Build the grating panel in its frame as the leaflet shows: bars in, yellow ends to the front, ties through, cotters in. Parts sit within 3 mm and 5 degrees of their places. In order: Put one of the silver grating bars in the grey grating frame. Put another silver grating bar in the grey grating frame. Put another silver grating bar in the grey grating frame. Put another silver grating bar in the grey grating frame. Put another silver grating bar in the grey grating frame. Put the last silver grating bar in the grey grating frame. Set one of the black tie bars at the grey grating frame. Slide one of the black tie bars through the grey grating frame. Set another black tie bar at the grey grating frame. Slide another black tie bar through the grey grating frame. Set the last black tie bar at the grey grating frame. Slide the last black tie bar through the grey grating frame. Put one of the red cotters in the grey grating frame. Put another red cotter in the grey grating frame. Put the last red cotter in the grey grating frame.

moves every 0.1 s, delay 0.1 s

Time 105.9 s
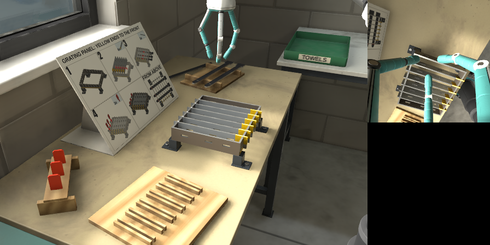C530 R524593508498600499584501445039t500474700i522513700m477513699e612531523

hold
hold
B501495500
B503486500
B506476500
B509467500
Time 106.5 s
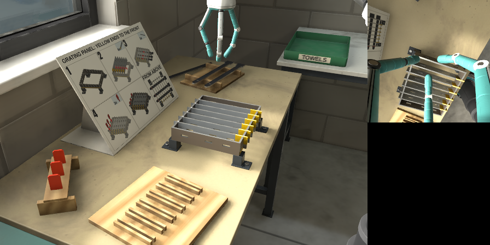C530 R525592509499600499583501445039t500474700i522513700m477513699e613531525

B511458500
B512451501
B513445501
B515441500
B516438500
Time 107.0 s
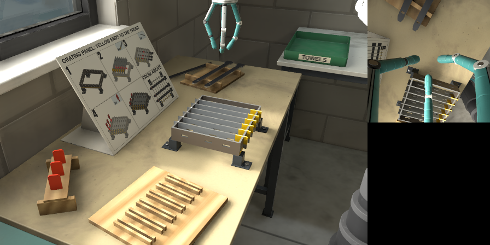C530 R531593537498600499583501445039t500474700i522513700m477513699e620532555

B516437500
B516437500
B516438500
B515441501
B514446501
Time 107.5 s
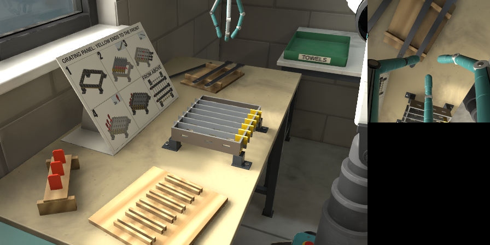C530 R537593568498600499583501445039t500474700i522513700m477513699e625532582

B512452500
B510459500
B508468500
B506477500
B503487500
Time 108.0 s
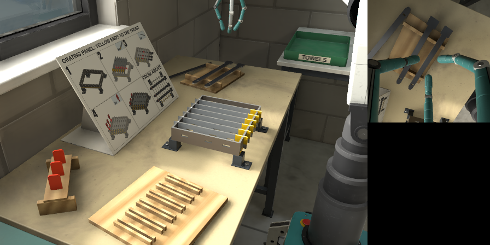C530 R543593594498600498583501445039t500474700i522513700m477513699e630531609

hold
hold
hold
hold
hold
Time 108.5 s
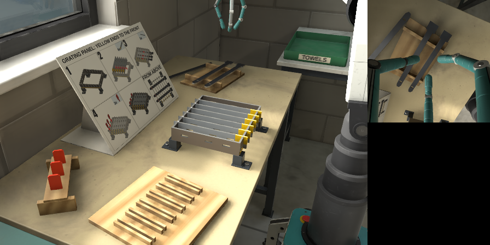C530 R542592594498600499583501445039t500474700i522513700m477513699e630531610

R503507498m500501500 B500500500
R503515493
R502527487
R502535483t500499500i501501500m499500500
R504545480500501500500
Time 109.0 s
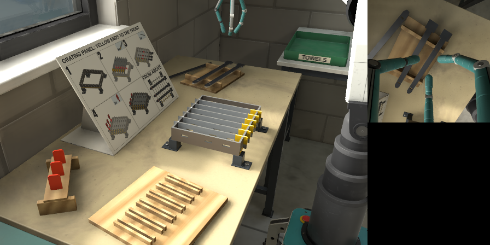C530 R543599592499600499583501445039t500474700i522513700m477513699e631534610

R505549479
R505547480
R504540482500501501500e501512501
R503531486
R502522489
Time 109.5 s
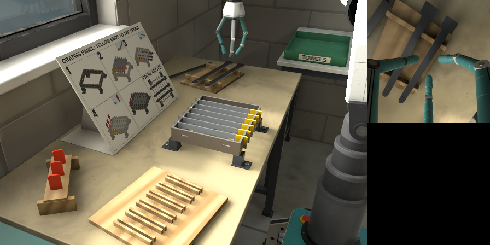C530 R545619584498600499583501444041t500473700i523514700m477513699e631540611

R501512493
hold
hold
hold
hold
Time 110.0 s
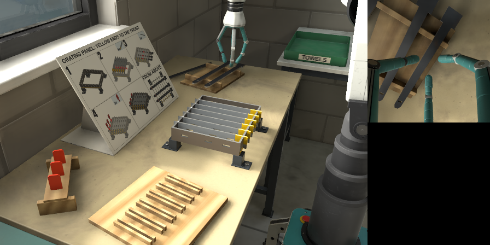C530 R545624582498600499582501443041t500473700i523514700m477513699e631541611

R500499499
hold
R500499499
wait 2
R500501498e501508501
R500504498
R500508498
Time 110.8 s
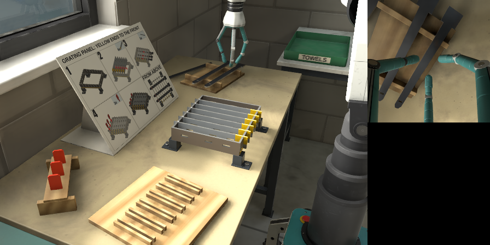C530 R545625582498600499582501443041t500473700i523514700m477513699e631543611

R500510498499500500500
R501514497
R501516498
R501516499
R501513499
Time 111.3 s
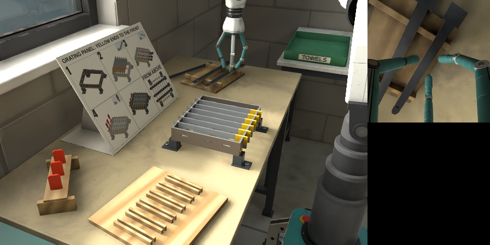C530 R545630582498600498582500443041t500473700i523514700m477513699e630545611

R501509498
R500506499
hold
hold
hold
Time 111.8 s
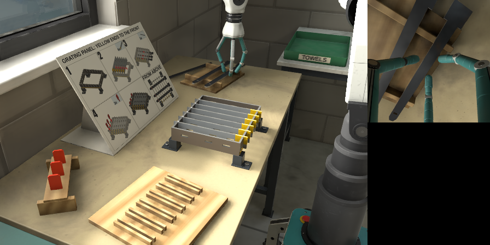C530 R545634582498600498582500443041t500473700i523514700m477513699e630546611

Rt500505500i496497500m504498500
hold
Rt500505500i495497500m504498500
Rt500505500i495497500m504498500
Rt500505500i495497500m504498500
Rt500501500i495497500m504498500
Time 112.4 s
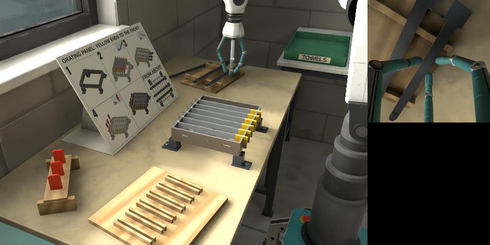C530 R545634582498600498582500443028t500480700i517511700m482511699e630546611

Ri495496499m499500500
Ri494496499m499500500
Ri495496499
Ri495496499
Ri495495500
hold
Ri494495499
Ri493494499
